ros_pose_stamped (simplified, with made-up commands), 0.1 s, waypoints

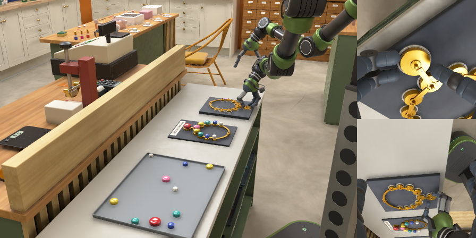R 700 -232 992, -14 22 -97, -84 -54 0, 126, tips 0 -75 146, 12 74 147, -12 74 147. L 530 -47 846, 2 14 -99, 9 99 14, 34, tips 0 25 129, 12 -26 131, -12 -26 131. Base. Camera -712 1380 1608, 72 -57 -41, -62 -79 0
right_pose: {position: {x: 0.7000, y: -0.2317, z: 0.9915}, orientation: {x: -0.871, y: 0.474, z: 0.116, w: 0.062}}
right_gripper: {position: 0.1261}
right_thumb: {thumb_x: 0.0000, thumb_y: -0.0749, thumb_z: 0.1456}
right_index: {index_x: 0.0115, index_y: 0.0736, index_z: 0.1467}
right_middle: {middle_x: -0.0115, middle_y: 0.0736, middle_z: 0.1467}
left_pose: {position: {x: 0.5299, y: -0.0465, z: 0.8465}, orientation: {x: 0.044, y: 0.996, z: 0.071, w: 0.009}}
left_gripper: {position: 0.0342}
left_thumb: {thumb_x: 0.0000, thumb_y: 0.0248, thumb_z: 0.1286}
left_index: {index_x: 0.0115, index_y: -0.0264, index_z: 0.1308}
left_middle: {middle_x: -0.0115, middle_y: -0.0264, middle_z: 0.1312}
base: {forward: 0.0000, left: 0.0000, turn_left: 0.000}

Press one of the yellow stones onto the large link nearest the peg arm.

right_pose: {position: {x: 0.6998, y: -0.2309, z: 0.9919}, orientation: {x: -0.871, y: 0.474, z: 0.116, w: 0.062}}
left_pose: {position: {x: 0.5286, y: -0.0435, z: 0.8590}, orientation: {x: 0.044, y: 0.996, z: 0.075, w: 0.007}}
left_gripper: {position: 0.0339}
left_thumb: {thumb_x: 0.0000, thumb_y: 0.0257, thumb_z: 0.1286}
left_index: {index_x: 0.0115, index_y: -0.0256, index_z: 0.1305}
left_middle: {middle_x: -0.0115, middle_y: -0.0256, middle_z: 0.1306}
base: {forward: 0.0001, left: -0.0001, turn_left: 0.000}
